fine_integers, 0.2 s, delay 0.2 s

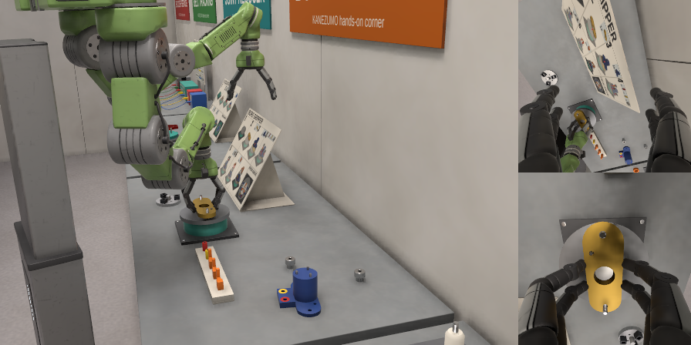R 342 129 83, 0 0 -100, -97 25 1, 49, tips 18 -33 146, 18 32 146, -18 32 146, -18 -33 146. L 611 296 363, 0 0 -100, 81 -59 0, 126, tips 18 74 147, 18 -74 147, -18 -74 147, -18 74 147. Base. Camera -229 -1253 645, 46 84 -30, 87 -49 -3
34202,12901,8345,19171,-24847,-62,4884,1846,-3286,14631,1842,3198,14630,-1842,3211,14634,-1842,-3278,14642,61057,29625,36288,27991,14185,-2,12610,1842,7400,14657,1842,-7406,14654,-1842,-7406,14654,-1842,7408,14653,0,0,0

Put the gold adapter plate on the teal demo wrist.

34056,12944,7519,19165,-24870,-105,5013,1848,-3427,14643,1842,3294,14631,-1842,3309,14634,-1842,-3410,14638,61030,29656,36287,27990,14185,-10,12610,1842,7401,14657,1842,-7407,14654,-1842,-7407,14654,-1842,7408,14653,-1,-2,0
